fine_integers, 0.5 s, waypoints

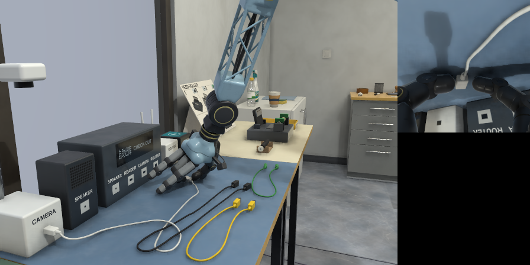R 750 -344 8, 39 -29 -87, 70 71 8, 23, tips 0 -24 158, 30 124 157, 0 22 160, -30 125 157. Camera 603 678 382, 11 -97 -21, -99 -11 -1
75022,-34436,783,10348,24290,-1579,2343,0,-2443,15761,3034,12439,15715,0,2230,16018,-3034,12486,15688

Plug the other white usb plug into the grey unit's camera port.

75016,-34401,669,10362,24294,-1582,1936,0,-2331,15745,3034,12439,15727,0,2030,15918,-3034,12488,15709
